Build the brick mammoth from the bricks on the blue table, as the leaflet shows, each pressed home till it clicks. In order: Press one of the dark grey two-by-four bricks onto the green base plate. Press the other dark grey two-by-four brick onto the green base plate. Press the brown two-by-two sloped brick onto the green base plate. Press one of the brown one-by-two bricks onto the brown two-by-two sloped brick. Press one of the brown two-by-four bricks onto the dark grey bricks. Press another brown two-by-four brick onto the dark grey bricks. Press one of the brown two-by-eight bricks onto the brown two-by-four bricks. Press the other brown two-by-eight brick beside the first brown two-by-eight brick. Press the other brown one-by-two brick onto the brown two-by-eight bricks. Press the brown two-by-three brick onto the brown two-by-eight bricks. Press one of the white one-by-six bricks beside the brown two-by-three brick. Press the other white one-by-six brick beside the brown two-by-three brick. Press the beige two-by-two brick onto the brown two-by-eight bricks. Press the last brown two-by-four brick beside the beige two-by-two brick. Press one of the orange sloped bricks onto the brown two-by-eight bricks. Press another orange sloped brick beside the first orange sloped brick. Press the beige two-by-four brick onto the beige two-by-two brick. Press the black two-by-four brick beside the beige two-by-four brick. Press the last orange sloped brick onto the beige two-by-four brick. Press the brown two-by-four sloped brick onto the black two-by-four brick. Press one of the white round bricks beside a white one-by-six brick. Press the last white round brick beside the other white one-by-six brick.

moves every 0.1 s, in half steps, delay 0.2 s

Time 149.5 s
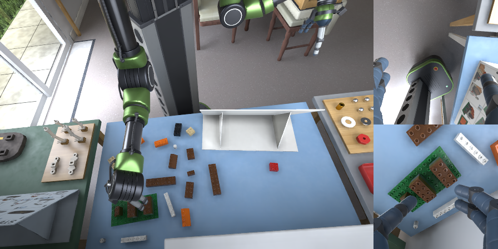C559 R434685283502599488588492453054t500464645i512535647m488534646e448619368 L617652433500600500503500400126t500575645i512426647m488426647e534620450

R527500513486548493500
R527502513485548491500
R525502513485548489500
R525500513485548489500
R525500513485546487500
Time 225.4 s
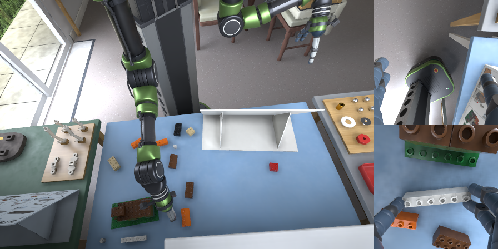C559 R461711283500600500462500593086t500447645i512553646m488547647e448631382 L617663433500600500503500400126t500575645i512426647m488426647e534631450

Rt500515499i500478500m500498499
Rt500499500i500499500m500503500
Rt500497500i500501500m500504500
Rt500496500i500502500m500505500
Rt500496500i500502500m500506500
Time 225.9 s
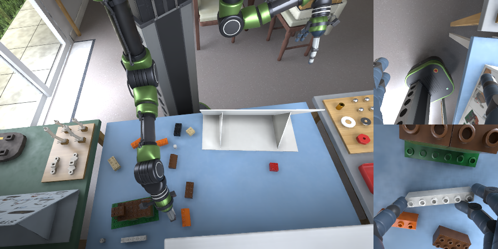C559 R461711283500600500462500593078t500451645i512558646m488535646e448631382 L617663433500600500503500400126t500575645i512426647m488426647e534631450

Rt500492500i500506500m500514500
Rt500485500i500514500m500526500
Ri500512501m500524500
Ri500505501
Rt500497500i500496501
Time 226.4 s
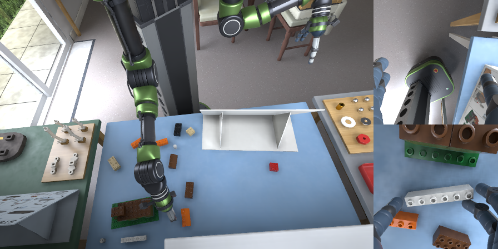C559 R461711283500600500462500593094t500444645i512563646m488545647e448631382 L617663433500600500503500400126t500575645i512426647m488426647e534631450

Ri500493500
hold
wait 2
R498500502498502500500
R500500504498504500500
R502498506500508500500
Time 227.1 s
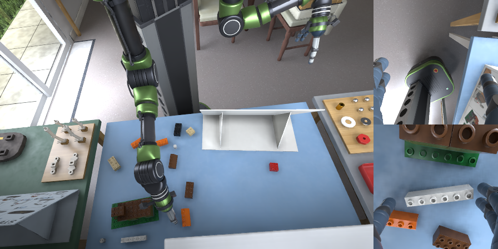C559 R461711283500600500462500593116t500433645i512566646m488566647e448631382 L617663433500600500503500400126t500575645i512426647m488426647e534631450

R502498508500510498500
R500498508500510500500
R498500506500508500500
hold
hold
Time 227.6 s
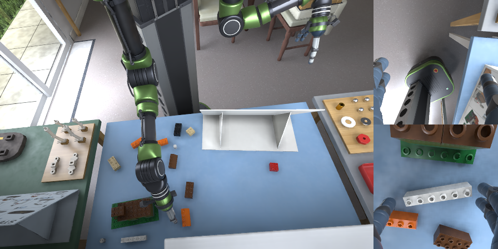C559 R462711284500600500467500594116t500433645i512566646m488566647e448631383 L617663433500600500503500400126t500575645i512426647m488426647e534631450

hold
hold
Rt500505500i500495500m500496500
Rt500512500i500487500m500488500
Rt500512500m500488500
Rt500512500i500488500m500488500
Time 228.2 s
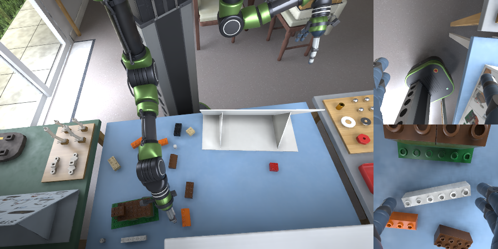C559 R462711284500600500469500595111t500435645i512564646m488563647e448631383 L617663433500600500503500400126t500575645i512426647m488426647e534631450

Rt500505500i500496500m500497500
Rt500514501i500489501m500490501
Rt500525499i500479500m500483500
Rt500530497i500474499m500479499
Rt500524498m500486499
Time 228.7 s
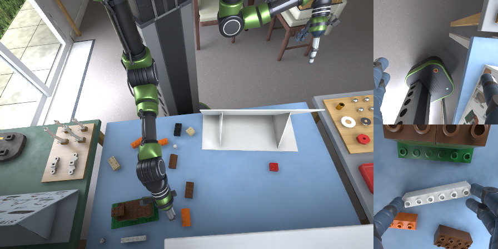C559 R462711284500600500469500595087t500448646i512555646m488549647e448631383 L617663433500600500503500400126t500575645i512426647m488426647e534631450

Rt500521498m500492499
Rt500512499i500476500m500502500
Rt500508500i500479501m500507501
Rt500506500i500482501m500510501
Rt500504500i500484501m500509500
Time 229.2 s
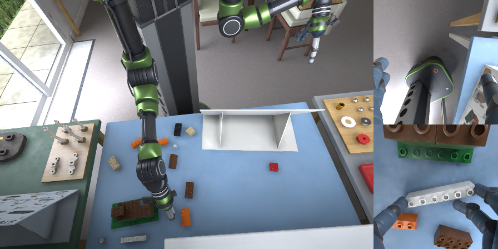C559 R462711284500600500469500595077t500452645i512558646m488533646e448631383 L617663433500600500503500400126t500575645i512426647m488426647e534631450

Rt500504500i500486501m500507500
Rt500509500i500490501m500509500
Rt500517500i500482501m500514500
Rt500525499
Rt500527498m500510500
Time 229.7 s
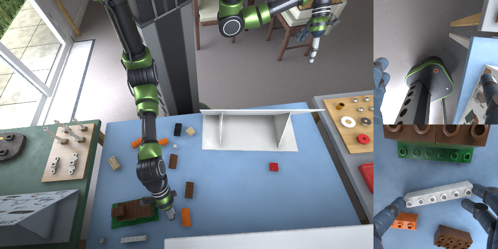C559 R462711284500600500469500595084t500449645i512557646m488544647e448631383 L617663433500600500503500400126t500575645i512426647m488426647e534631450

Rt500528496m500508500
Rt500528495i500477501m500507500
Rt500526494m500507500
Rt500523495m500506500
hold
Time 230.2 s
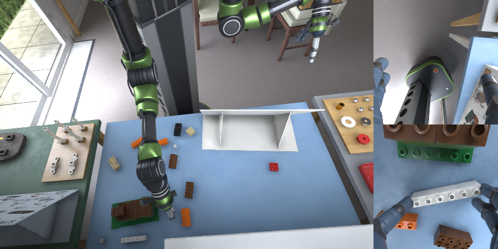C559 R462711284500600500469500595086t500460645i512566644m488560647e448631383 L617663433500600500503500400126t500575645i512426647m488426647e534631450

hold
R500488500
R500476500
R498464500
R498456500
R498446500
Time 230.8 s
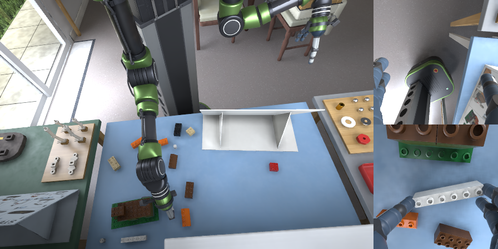C559 R462710284500600500469500595087t500463645i512569643m488566647e448631384 L617663433500600500503500400126t500575645i512426647m488426647e534631450

R500434500
R496418500500496500500
R490408501500490500500
R478414495500478500500
R463432490500466500500
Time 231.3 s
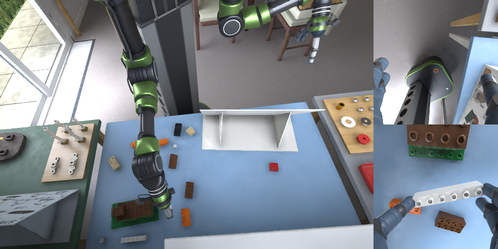C559 R462699284500600500468500595087t500463645i512569643m488566647e447631386 L617663433500600500503500400126t500575645i512426647m488426647e534631450

R453452484500456500500
R447470483500452502500
R443480483498450500500
R443484483498450500500
R443488485498450500500
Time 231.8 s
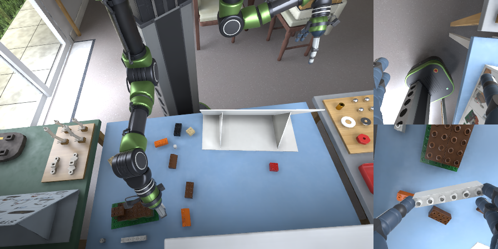C559 R456687282500600500451500587087t500463645i512569643m488566647e448631383 L617663433500600500503500400126t500575645i512426647m488426647e534631450

R447488483498450500500
R447492483500450500500
R447492483500450500500
R445492483500450500500
R445490483498450500500
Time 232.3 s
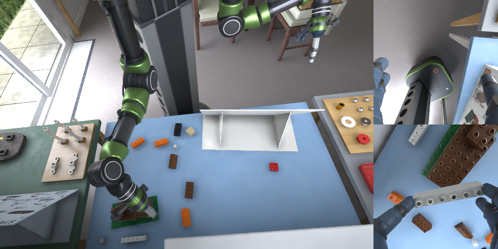C559 R445684278500600498423501563087t500463645i512569643m488566647e446631375 L617663433500600500503500400126t500575645i512426647m488426647e534631450

R447488485498450500500
R449488485498450500500
R449490483500450500500 L500500502
R447494483500452500500
R449502485500454500500
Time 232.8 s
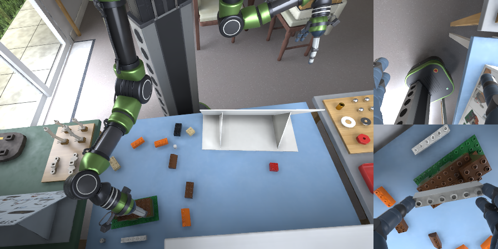C559 R434683275500600497406501534087t500463645i512569643m488566647e442629365 L617663433500600500503500400126t500575645i512426647m488426647e534631450

R453512488500458500500
R464522492500466500500
R474526493500476500500
R484526497
R492524498500492502500
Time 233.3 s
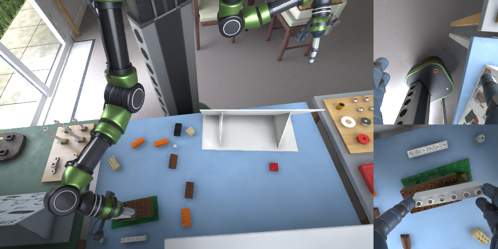C559 R425684272501600497400501504087t500463645i512569643m488566647e437626355 L617663433500600500503500400126t500575645i512426647m488426647e534631450

hold
hold
R500502500
hold
hold
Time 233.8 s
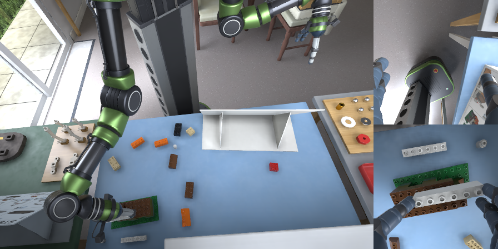C559 R423688271501600498400501497087t500463645i512569643m488566647e435625352 L617663433500600500503500400126t500575645i512426647m488426647e534631450

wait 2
R498502504
R498508504
R498512504
R498512504
R500512502
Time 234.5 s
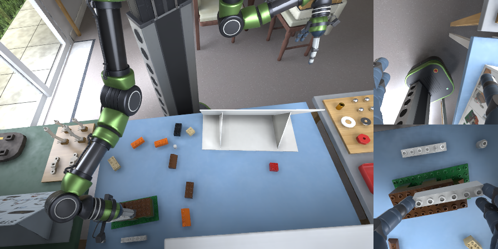C559 R423689271501600498400501497087t500463645i512569643m488566647e435625352 L617663433500600500503500400126t500575645i512426647m488426647e534631450

R500512502
R500514500
R500514500
R498512502
R498508504
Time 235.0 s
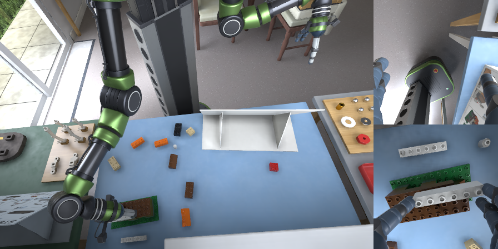C559 R423692271501600498400501497087t500463645i512569643m488566647e435625352 L617663433500600500503500400126t500575645i512426647m488426647e534631450

R498506506
hold
R500506504
R500506504
R500508502
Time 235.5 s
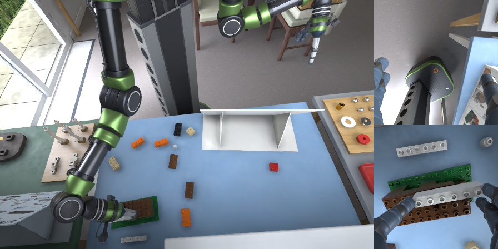C559 R422694271501600498400501497087t500463645i512569643m488566647e435625352 L617663433500600500503500400126t500575645i512426647m488426647e534631450

R500506502
R500504502
hold
hold
hold
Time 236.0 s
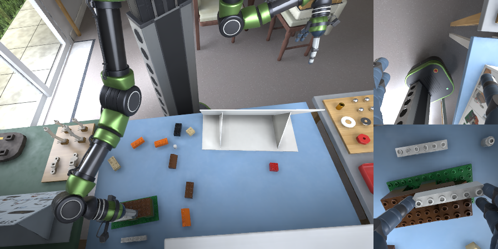C559 R422695271501600498400501497087t500463645i512569643m488566647e435625351 L617663433500600500503500400126t500575645i512426647m488426647e534631450

R498502502
R496502504
hold
hold
R498502504
R498502504
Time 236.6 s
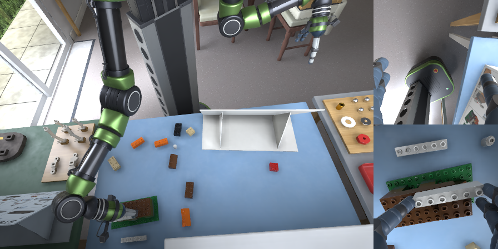C559 R422695271501600498400501497087t500463645i512569643m488566647e435625351 L617663433500600500503500400126t500575645i512426647m488426647e534631450

hold
R498502504
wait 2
R498504504
R500506502
R500508502
R500510502
R498512502
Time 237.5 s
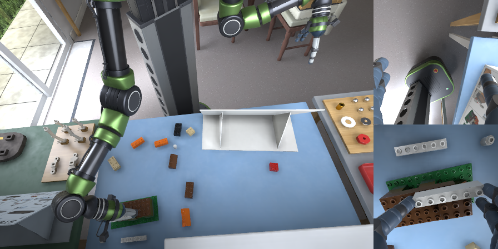C559 R422695272501600497400501497087t500463645i512569643m488566647e435625352 L617663433500600500503500400126t500575645i512426647m488426647e534631450

R498514504500500502500
R498516504
hold
hold
hold
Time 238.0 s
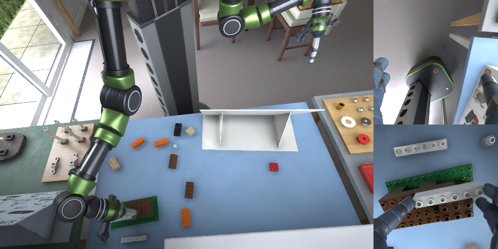C559 R422696272500600497400500497087t500464644i512570643m488566647e435625352 L617663433500600500503500400126t500575645i512426647m488426647e534631450

hold
hold
R498506504
R498504502
R496500504500500498500
R496496504
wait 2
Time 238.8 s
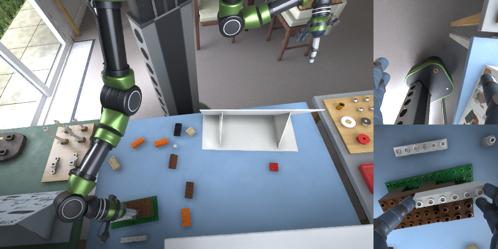C559 R422696272500600497400500497087t500464644i512570643m488566647e435625352 L617663433500600500503500400126t500575645i512426647m488426647e534631450

hold
hold
Rt500481500i500505500m500505499
Rt500471498i500503501m500505500
Rt500470497
Rt500482498i500503501
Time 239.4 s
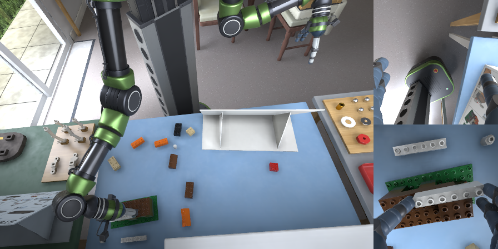C559 R422696272501600497400501497089t500463645i512570643m488567647e435625352 L617663433500600500503500400126t500575645i512426647m488426647e534631450

Rt500501501i500500502
Rt500508503
Rt500509503i500500502
Rt500506501i500501501
Ri500502500
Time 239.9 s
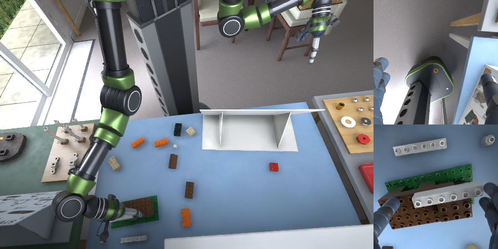C559 R422696272501600497400501497115t500441645i512573645m488571647e435625352 L617663433500600500503500400126t500575645i512426647m488426647e534631450

hold
Ri500501500
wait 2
R500490502496500500500
R500482502492500502500
R500472504484500503500
R500464504478500505500
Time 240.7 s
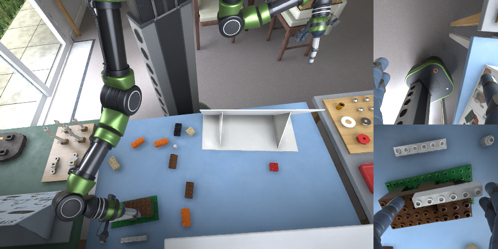C559 R422695272501600496400500497111t500445645i512576646m488571647e435625352 L617663433500600500503500400126t500575645i512426647m488426647e534631450

R500454506476498505500
R500446508476494507500
R501444510478482507500
R501448512481470511500
R501458514481460513500
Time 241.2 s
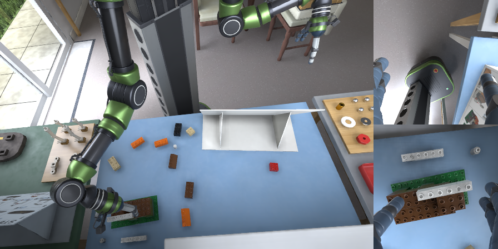C559 R422688272497598482400496496111t500445645i512576646m488571647e438628360 L617663433500600500503500400126t500575645i512426647m488426647e534631450

R501470516481456517500
R503480518483454517500
R503486520485454519500
R501488518485454521500
R501490520487454523500
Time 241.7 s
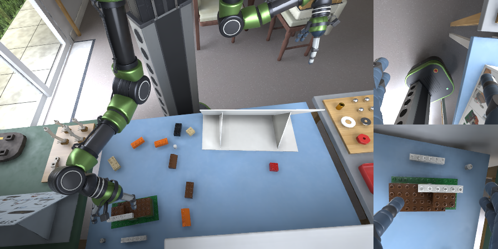C559 R422681274495595469405486473111t500445645i512576646m488571647e440629366 L617663433500600500503500400126t500575645i512426647m488426647e534631450

R501492518487456525500
R503494518491456524500
R503496518491456526500
R501496518493454526500
R501498518495454528500
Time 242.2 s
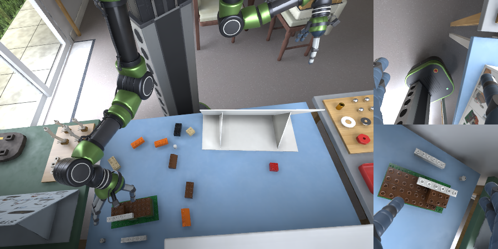C559 R422679277492591459421469448111t500445645i512576646m488571647e443630371 L617663433500600500503500400126t500575645i512426647m488426647e534631450

R501498516497456528500
R501498514497456528500
R501498514499456528500
R501498512501456528500
R500498508503456528500
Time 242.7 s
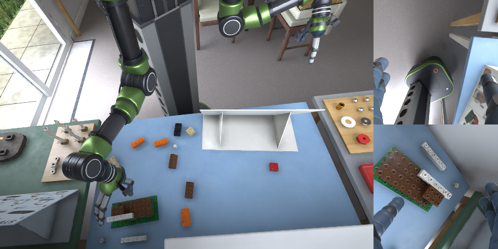C559 R423679280488587452450453427111t500445645i512576646m488571647e445631375 L617663433500600500503500400126t500575645i512426647m488426647e534631450

R500500508505456528500
R502500506505456528500
R502498504507456528500
R502498502509456528500
R502496500511456527500
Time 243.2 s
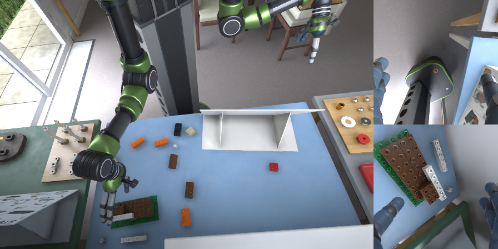C559 R423679281487586451481449416111t500445645i512576646m488571647e446631378 L617663433500600500503500400126t500575645i512426647m488426647e534631450

R500496498511456525500
R500498496513456525500
R500498494513456523500
R499498490515456521500
R501498488517454521500
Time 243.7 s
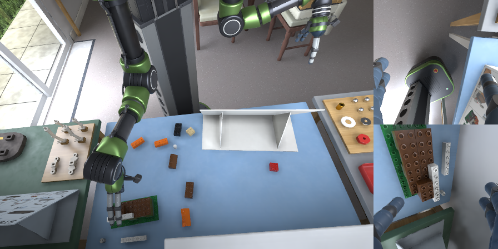C559 R423678281486587453519456412111t500445645i512576646m488571647e447631377 L617663433500600500503500400126t500575645i512426647m488426647e534631450

R501500484517454519500
R501502482519454519500
R499502480519454517500
R497500478521454515500
R499500478521454513500
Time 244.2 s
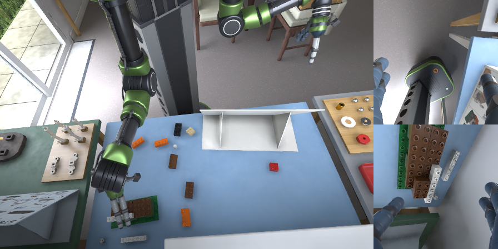C559 R424679278488591459551471419111t500445645i512576646m488571647e447631373 L617663433500600500503500400126t500575645i512426647m488426647e534631450

R499498478521454513500
R501498478521454511500
R501498476520454509500
R501500474520452507500
R501502472520452507500
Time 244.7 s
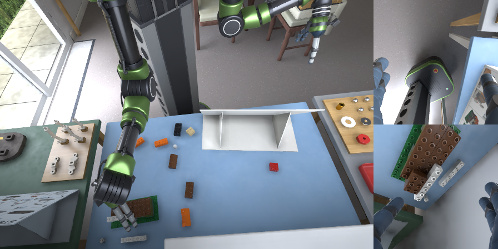C559 R424679273491595469576487437111t500445645i512576646m488571647e447630366 L617663433500600500503500400126t500575645i512426647m488426647e534631450

R498502470518452505500
R496502468518452505500
R498504464516450503500
R502510458514450503500
R503518442512452501500
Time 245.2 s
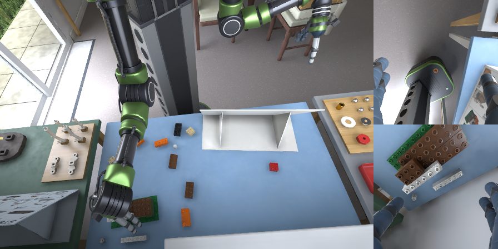C559 R424680267496598481593497464111t500445645i512576646m488571647e447628359 L617663433500600500503500400126t500575645i512426647m488426647e534631450

R502532428510454501500
R504554430508464500500
R505574442506474500500
R504584464506486500500
R501582482
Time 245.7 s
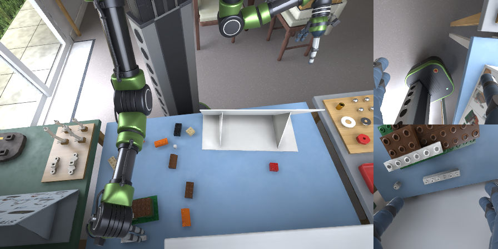C559 R425686255500599488600499493111t500445645i512576646m488571647e446624348 L617663433500600500503500400126t500575645i512426647m488426647e534631450

R498570494502498498500
R498558500502500498500
R500546502
R502536502
R502524502
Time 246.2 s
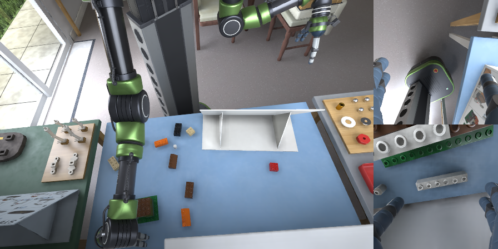C559 R425701252501600492600499497111t500445645i512576646m488571647e446620339 L617663433500600500503500400126t500575645i512426647m488426647e534631450

hold
hold
hold
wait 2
R500502500
R502508500
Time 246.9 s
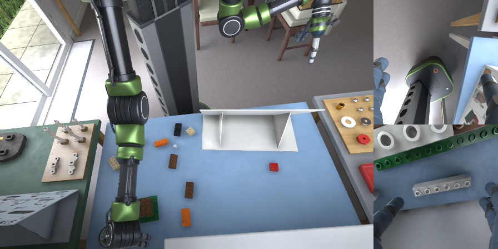C559 R425705252501600492600499497111t500445645i512576646m488571647e446619337 L617663433500600500503500400126t500575645i512426647m488426647e534631450

R502512500
R500514502
R498514502
R498516502
R498514502
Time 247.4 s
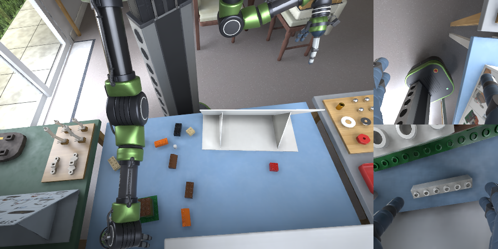C559 R425707252501600492600499497111t500445645i512576646m488571647e446618336 L617663433500600500503500400126t500575645i512426647m488426647e534631450

R498514504498500502500
R498512502
R500512504
R500508502500500500500
hold
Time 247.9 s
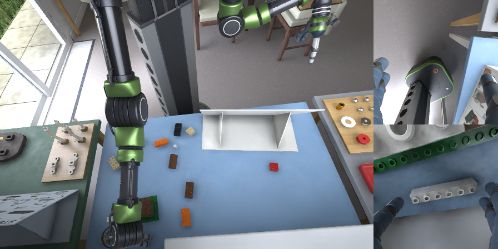C559 R425710252500600491600499497111t500445645i512576646m488571647e446617334 L617663433500600500503500400126t500575645i512426647m488426647e534631450

hold
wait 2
Rt500513500i500496500
Ri500493501
Ri500493501
Ri500491501
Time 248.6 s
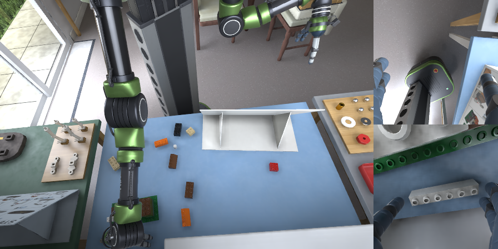C559 R425711252500600491600499497109t500447645i512575646m488571647e446616333 L617663433500600500503500400126t500575645i512426647m488426647e534631450

Ri500491501
Ri500491501
Ri500488502
Rt500503501i500486502
Rt500506501i500484502
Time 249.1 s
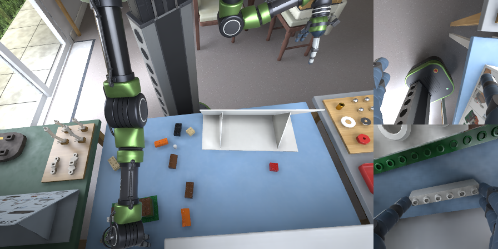C559 R425711252500600491600499497095t500456645i512565647m488571647e446616333 L617663433500600500503500400126t500575645i512426647m488426647e534631450

Rt500509501i500483502
Rt500512500i500482502
Rt500515499i500481502
hold
R500500502
Rt500508499i500492500
Rt500512499i500487501
Rt500511499
Ri500484502
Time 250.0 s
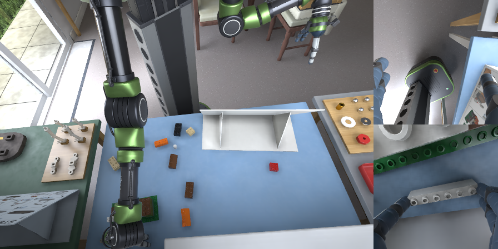C559 R425711252500600491600500497094t500456646i512563647m488571647e446616333 L617663433500600500503500400126t500575645i512426647m488426647e534631450

hold
Ri500485502
Rt500510499
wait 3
R498490500
R498480498
R496468498
R498460500
R498448502
